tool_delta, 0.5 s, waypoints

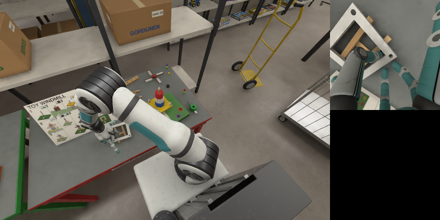R -346 852 346, 13 99 4, -95 14 -27, 31, tips 0 -24 147, 113 -36 129, 14 19 147, -14 19 147, -109 -35 133. Base. Camera 888, 0 83 55, 100 0 0

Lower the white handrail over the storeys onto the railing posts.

R500502509500500500497t500502500i500500500m498499500r502498500l496498496 B500500500
